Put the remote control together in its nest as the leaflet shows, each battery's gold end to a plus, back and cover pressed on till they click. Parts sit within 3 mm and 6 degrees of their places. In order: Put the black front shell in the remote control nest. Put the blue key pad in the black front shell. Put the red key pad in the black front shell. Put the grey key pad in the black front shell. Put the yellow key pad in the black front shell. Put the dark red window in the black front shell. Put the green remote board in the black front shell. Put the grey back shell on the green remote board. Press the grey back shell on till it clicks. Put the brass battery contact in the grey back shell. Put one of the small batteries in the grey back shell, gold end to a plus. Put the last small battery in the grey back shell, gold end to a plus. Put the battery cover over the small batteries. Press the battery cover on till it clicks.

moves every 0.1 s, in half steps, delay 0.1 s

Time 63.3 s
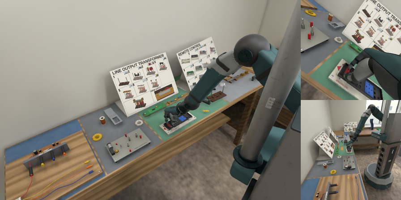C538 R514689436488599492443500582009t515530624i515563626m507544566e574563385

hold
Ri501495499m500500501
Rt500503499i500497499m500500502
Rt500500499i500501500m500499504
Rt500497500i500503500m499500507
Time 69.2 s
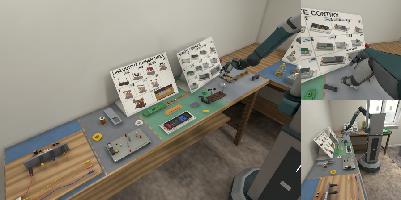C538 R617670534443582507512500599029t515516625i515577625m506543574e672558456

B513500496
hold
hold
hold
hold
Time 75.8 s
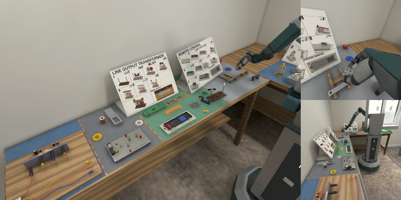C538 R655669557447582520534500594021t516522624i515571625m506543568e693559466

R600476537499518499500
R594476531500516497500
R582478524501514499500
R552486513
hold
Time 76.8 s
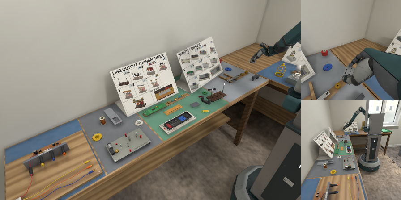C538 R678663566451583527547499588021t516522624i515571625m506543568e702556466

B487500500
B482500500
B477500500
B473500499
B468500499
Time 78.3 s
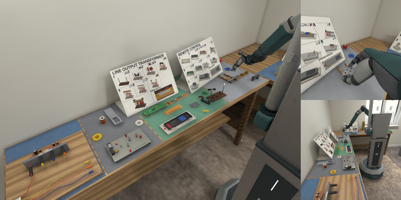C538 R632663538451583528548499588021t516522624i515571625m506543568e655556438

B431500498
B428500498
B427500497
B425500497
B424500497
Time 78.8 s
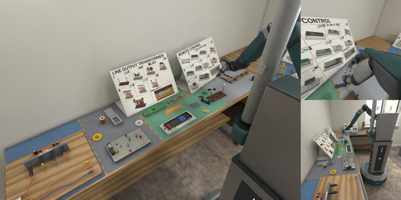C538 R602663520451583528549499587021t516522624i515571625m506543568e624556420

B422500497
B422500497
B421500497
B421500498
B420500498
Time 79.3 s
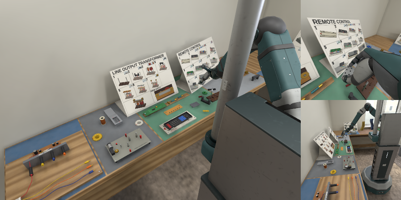C538 R568663501451583529550499587021t516522624i515571625m506543568e589556401

B421500497
B421500497
B422500497
B423500498
B425500498
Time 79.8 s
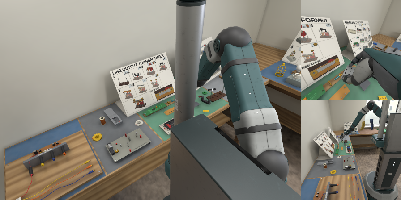C538 R533663482452583529550499586021t516522624i515571625m506543568e553556381

B427500498
B428501497
B430501497
B433500499
B436500501
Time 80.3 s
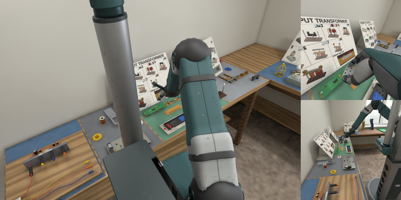C538 R502663464452583530552499586021t516522624i515571625m506543568e521556363

B439500499
B442500498
B445500498
B448500498
B452500498
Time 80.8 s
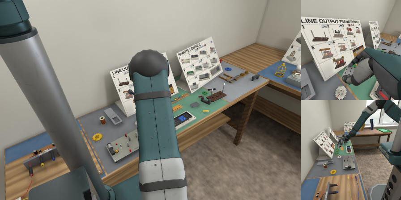C538 R475663450452583530552499586021t516522624i515571625m506543568e493556349

B456500499
B460500499
B464500499
B468500499
B473500499
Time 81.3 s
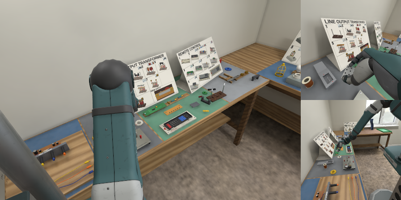C538 R455663439452583530552499585021t516522624i515571625m506543568e474556339

B478500499
B482500499
B486500500
B491500500
hold
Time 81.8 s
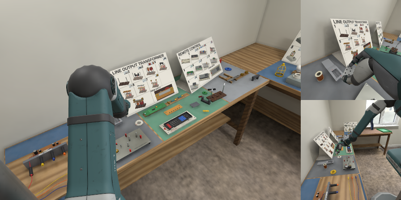C538 R446663434452583530552499585021t516522624i515571625m506543568e464556334

hold
hold
hold
R527504507500504500500
R556510515500510500500
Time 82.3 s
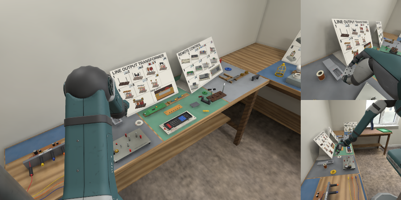C538 R445663434452583530552499585021t516522624i515571625m506543568e463556333

R580516519500514500500
R592516520499516499500
R602516518499516499500
R607516515499518499500
R605516513500518500500
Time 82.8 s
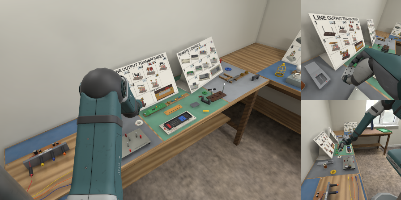C538 R468667439457583535563500578021t516522624i515571625m506543568e473561337

R602518510500518500500
R603520506500516500500
R607520504499516499500
R609518500499516499500
R606516497500516500500
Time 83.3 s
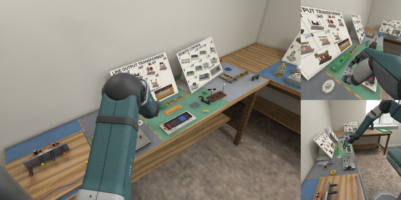C538 R491671441462583540573500569021t516522624i515571625m506543568e482565339

R601518491500516500500
R591522490500514500500
R574532492500512500500
R554540498500508500500
R530544502
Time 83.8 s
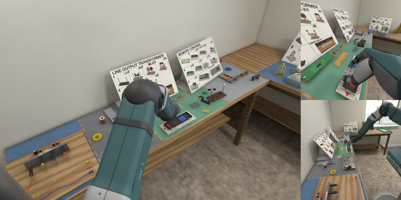C538 R515677440467583544581501559021t516522624i515571625m506543568e492571340

R511542503
R503526503
hold
hold
hold
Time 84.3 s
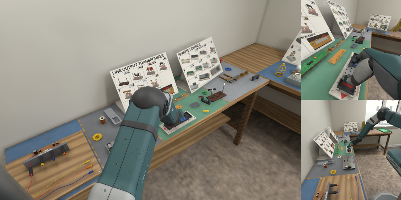C538 R518685441468584545582501557021t516522624i515571625m506543568e494577342

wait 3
R506502500
R511506500497500500500
R516508502
R517508500497502500500
R517508500
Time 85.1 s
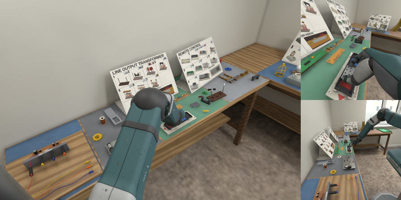C538 R521686441469584544582501557021t516522624i515571625m506543568e495579343

R516506502
R511506503499500499500
R506506503
hold
hold
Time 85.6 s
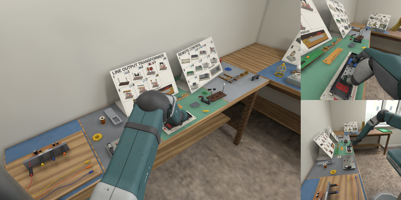C538 R523688441469585543583502556021t516522624i515571625m506543568e497581343

R500500500
hold
R500500500499500501500
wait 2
R497498503
R497500506
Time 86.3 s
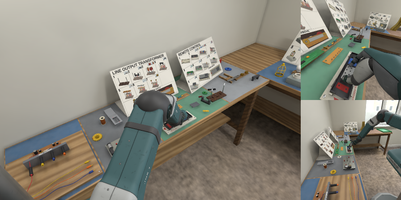C538 R523688442469585542583502556021t516522624i515571625m506543568e497581343

hold
R499502501
R500502500
R500504500
hold
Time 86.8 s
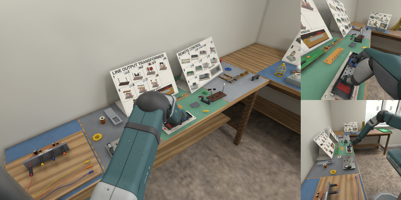C538 R523688442469585542583502556021t516522624i515571625m506543568e496582343

R500502500
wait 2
Rt500502500i500498500
Rt500499500i500501500m500500502
Rt500497500i500503500
Ri500504500m500500502
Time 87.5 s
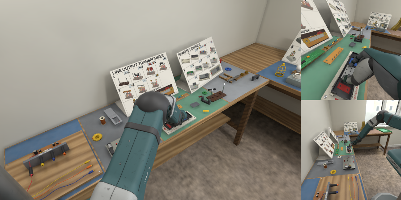C538 R523689442469585542583502556021t516521624i515572625m506543569e496582344

Rt500497500m500500502
Rm500500504
hold
hold
hold
hold
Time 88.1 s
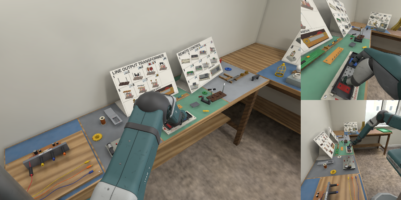C538 R523689442469585542583502556026t515518624i515575625m506543574e496582344

R500494500
R499484499
R499472499
R499462501
R499468501
R499484501
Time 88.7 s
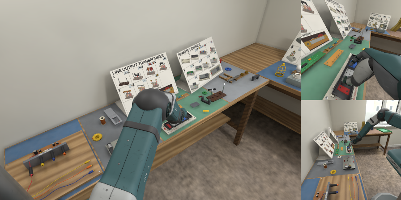C538 R523684442469585543583502556026t515518624i515575625m506543574e496579342

hold
hold
hold
hold
R486488497500496497500t500505500i500496500
R470476495499490493500
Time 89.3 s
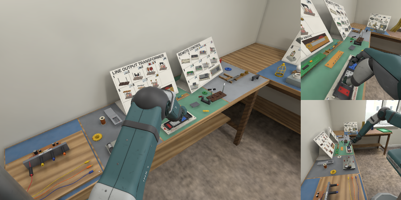C538 R523682443469585542583502556026t515518624i515575625m506543574e496577342

R449476491496482490500i500496500
R431484486495476486500t500499500i500499500
R417492483495470483500t500503500i500496500m500500499
R411494481493468482500t500502500i500497500m500500501
R410496479493468482500m500501500
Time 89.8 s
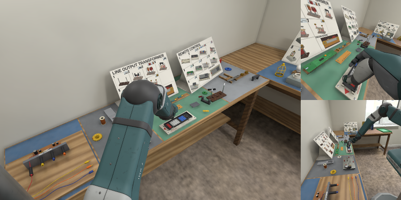C538 R507678439471590533569495572019t516523624i515570625m506543573e487569340

R411496478493466482500m500500501
R411496475496466482500t500502500i500497500m500500499
R411492472496466482500t500499500i499500500m500500501
R414494469496466482500t500503499i500496499m500500499
R417492472496466482500t499500500i500501500m500500501
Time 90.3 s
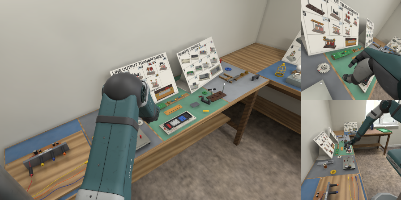C538 R487677433479595523547490588016t516525624i515568625m506543574e480564338

R420494469496466482500
R418494465497466480500
R421494462499466482500
R424492462499468482500
R427490459499466482500
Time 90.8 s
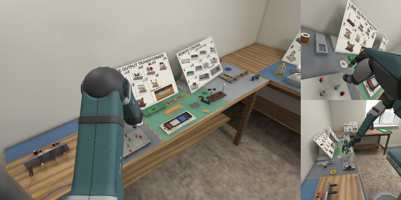C538 R467675424490598516516486598017t515525624i516569625m506543574e471558335

R427490457499466482500
R428492455499466482500
R431496452500466480500
R436498451502466482500
R437498450502466482500
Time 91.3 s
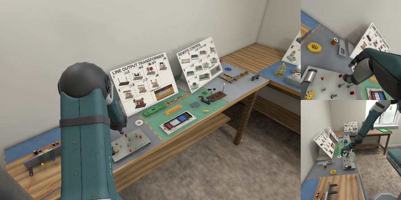C538 R450673413504599514483486598017t515525624i516569625m506543574e462552329

R438496448502466482500
R438494445502466482500
R440492444502466482500
R444494443502466482500
R446496444504466482500
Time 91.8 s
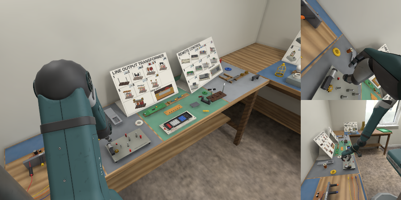C538 R435672400515597519452490587017t515525624i516569625m506543574e456547323

R448496444504464482500
R453494443504466482500
R457494441506466483500
R461496446506470486500
R468498453504474487500
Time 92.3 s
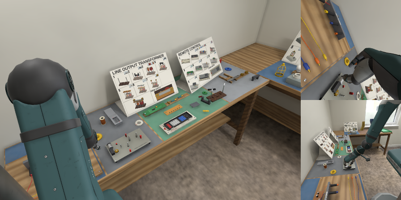C538 R424671386524592530427497568017t515525624i516569625m506543574e450543316

R481498471502484493500
R492500489500494497500
hold
hold
hold
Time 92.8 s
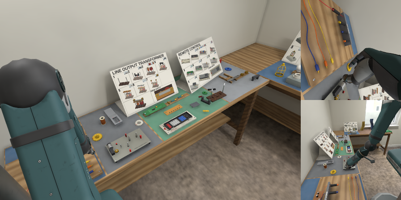C538 R420670380525590535419500558017t515525624i516569625m506543574e448542313

hold
B501500500
B504500500
B509500500
B515500500
B520500500
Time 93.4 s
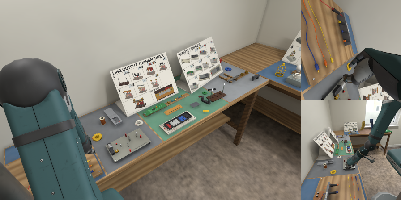C538 R421670380525590535419500558017t515525624i516569625m506543574e450542314

B525500499
B530500499
B535500500
B539500500
B544500500
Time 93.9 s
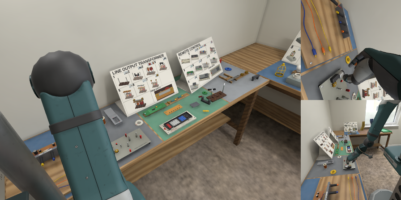C538 R433670387525590535419500558017t515525624i516569625m506543574e462542320

B548500500
B552500500
B556500499
B559500499
B563500499
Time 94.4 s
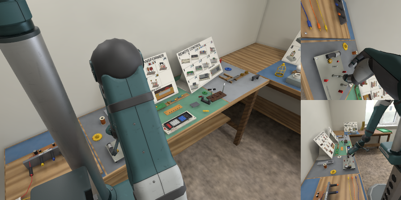C538 R456670398525590535419500558017t515525624i516569625m506543574e485542332

B566500499
B569500499
B571500500
B573500500
B575500500
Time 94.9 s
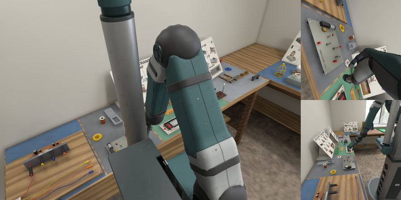C538 R487670414525590535419500559017t515525624i516569625m506543574e515542347

B576500499
B577500499
B579500499
B580500499
B579500499
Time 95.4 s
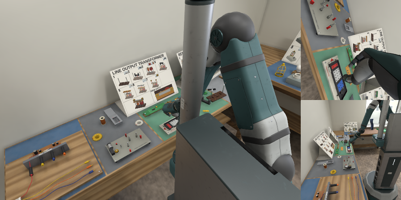C538 R523670432525590535419500559017t515525624i516569625m506543574e551542365

B578500499
B578500500
B578500500
B576500500
B574500499
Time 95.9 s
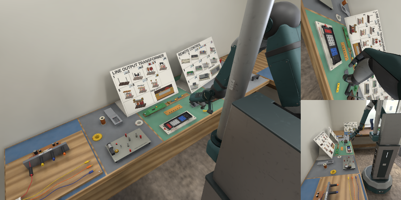C538 R559670450525590535419500559017t515525624i516569625m506543574e587542383

B572500499
B570500499
B568500499
B565500499
B561500500
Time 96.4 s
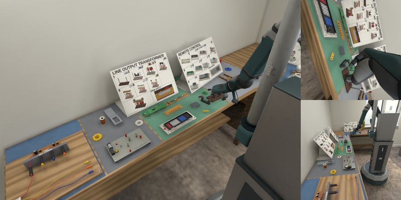C538 R593670467525590535419500559017t515525624i516569625m506543574e621542400

B558500500
B554500500
B550500499
B546500500
B542500500
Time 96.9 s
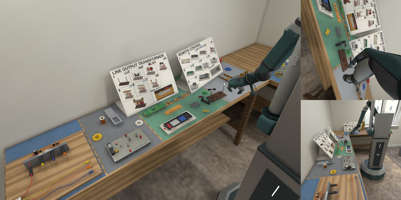C538 R620670480525590535419500559017t515525624i516569625m506543574e647542413

B538500500
B533500499
B528500499
B523500500
B518500500
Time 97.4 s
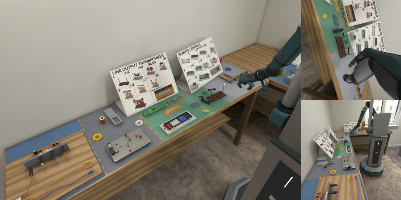C538 R637670488525590534420500559017t515525624i516569625m506543574e664542421

B513500500
B508500500
B503500502
B500500510
B499500524
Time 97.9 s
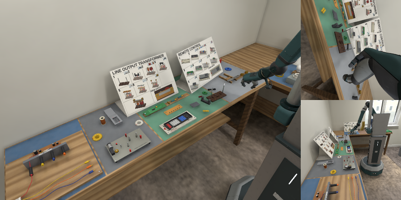C538 R642670491525590534419500559017t515525624i516569625m506543574e670542424

R499498499 B500500540
B500500554
R499500499 B500500565
B500500572
B500500576
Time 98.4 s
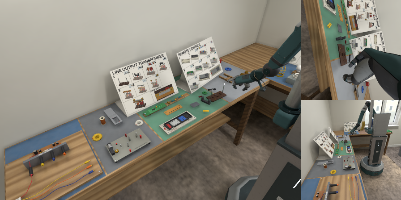C538 R624670484520590538411500547017t515525624i516569625m506543574e662542422

B500500576
B500500574
B500500567
B500500558
B500500546
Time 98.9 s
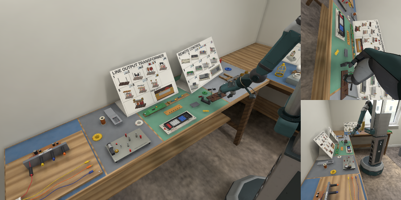C538 R597670466509590542402500522017t515525624i516569625m506543574e649542417

B500500532
B500500516
R501500501
hold
hold
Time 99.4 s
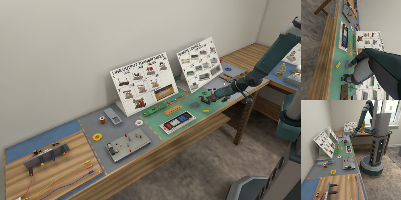C538 R588670458505590543401500512017t515525624i516569625m506543574e645542414

hold
R481512515
R463524531
R450536540501498499500
R447540540503498500500
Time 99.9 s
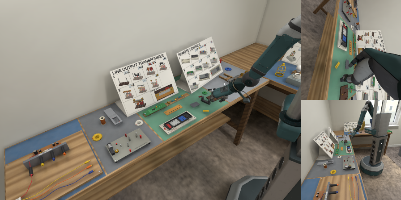C538 R584673461505590543401500512017t515525624i516569625m506543574e642545416

R454544533503498500500
R466546522503498500500
R482544507
R493536496501498501500
R497522494
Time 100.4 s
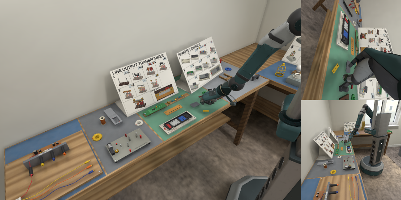C538 R574684469505590544401501510017t515525624i516569625m506543574e633556423

hold
hold
hold
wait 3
R501510496
R503522492
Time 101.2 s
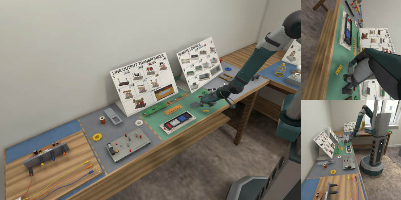C538 R574687468505589544400500510017t515525624i516569625m506543574e631558424

R503526492
R502522493500500500500
R500518497
R501516499
R500510500
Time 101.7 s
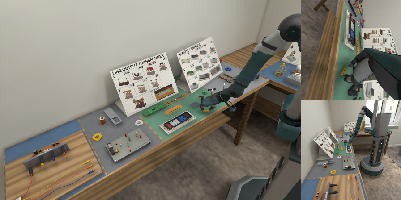C538 R574692467504590544400500509017t515525624i516569625m506543574e628562425

hold
R500500500
hold
hold
Ri499499500
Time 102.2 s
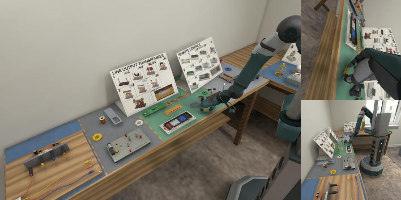C538 R574694467504590544400500509017t515525624i516569625m506543574e628563425

Rt500504500i499495500
Ri500495500
Rt500504500i500494500
Rt500504500i501495500
hold
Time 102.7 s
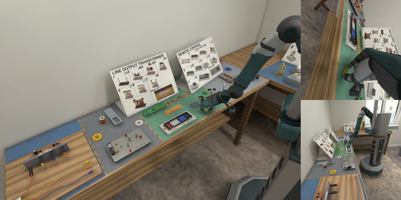C538 R574694467504590544400500509011t515528624i515565626m506543574e628563425

Rt500503501
Rt500501500i500496499
R500498500t501504499i501493498m500500497
hold
Rt501504499i501495499m500500497
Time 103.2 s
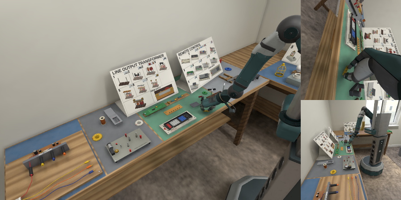C538 R574694467504590544400500509008t515529625i515562626m506543574e628563425

R501494499t500504499i500496499m500500497
R500486500m500500497
R500476500
R501470499
R503476500
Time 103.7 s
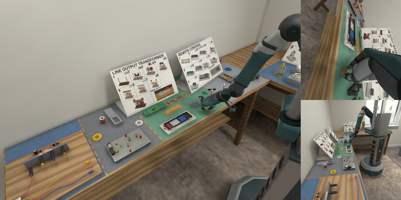C538 R574691467504590544400500509009t515529625i515561626m506544569e629561425

hold
R500498500
hold
hold
R499486501
